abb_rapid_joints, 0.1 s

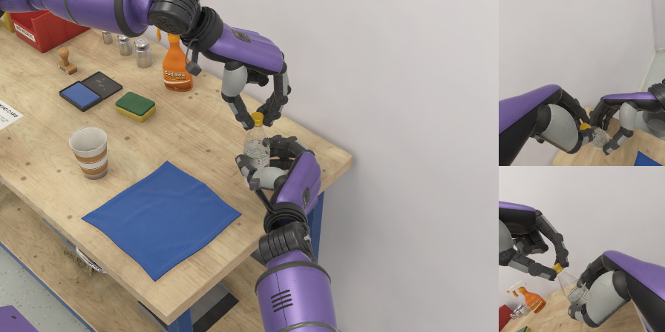R joints 56 51 -62 107 37 -18 108, 862 -133 998, 19 94 -29, 98 -19 4, 51, tips 29 41 218, 36 119 219, 7 118 220, -21 115 212, -48 115 191. L joints 111 8 -92 76 80 -65 44, 859 -127 1118, 1 0 -100, -87 49 -1, 16, tips 39 -62 216, 41 -106 220, 10 -102 217, -17 -75 98, -38 -73 89. Torso joints 405. Camera -6 -927 2129, 51 49 -71, 68 -73 -1
T_ROB_R: MoveAbsJ [56.2,50.9,-61.9,107.1,36.7,-17.9,108.2], vmax, fine, tool0;
T_ROB_R: g_MoveTo 51.4;
T_ROB_R: Set_thumb [28.6,40.8,218.3];
T_ROB_R: Set_index [36.2,118.8,218.9];
T_ROB_R: Set_middle [6.8,117.9,220.0];
T_ROB_R: Set_ring [-21.4,114.8,212.0];
T_ROB_R: Set_little [-47.6,114.9,191.3];
T_ROB_L: MoveAbsJ [110.7,7.7,-92.1,75.8,80.4,-65.3,43.6], vmax, fine, tool0;
T_ROB_L: g_MoveTo 15.5;
T_ROB_L: Set_thumb [39.0,-62.2,216.4];
T_ROB_L: Set_index [41.4,-106.0,219.6];
T_ROB_L: Set_middle [10.3,-101.8,217.3];
T_ROB_L: Set_ring [-17.2,-74.7,98.3];
T_ROB_L: Set_little [-38.3,-72.9,88.9];
Set_torso [405.0];

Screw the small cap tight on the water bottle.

T_ROB_R: MoveAbsJ [57.9,51.1,-63.9,106.5,38.8,-17.2,107.2], vmax, fine, tool0;
T_ROB_R: g_MoveTo 36.5;
T_ROB_R: Set_thumb [30.3,88.1,203.8];
T_ROB_R: Set_index [35.5,96.4,212.9];
T_ROB_R: Set_middle [7.8,103.0,214.9];
T_ROB_R: Set_ring [-21.1,111.9,211.2];
T_ROB_R: Set_little [-47.7,115.6,191.3];
T_ROB_L: MoveAbsJ [110.4,7.7,-91.9,75.0,82.3,-64.6,39.4], vmax, fine, tool0;
T_ROB_L: g_MoveTo 0.8;
T_ROB_L: Set_thumb [31.1,-100.2,200.9];
T_ROB_L: Set_index [37.8,-84.0,212.1];
T_ROB_L: Set_middle [10.0,-86.6,209.8];
T_ROB_L: Set_ring [-17.4,-75.2,98.1];
T_ROB_L: Set_little [-37.5,-72.6,88.9];
Set_torso [406.2];
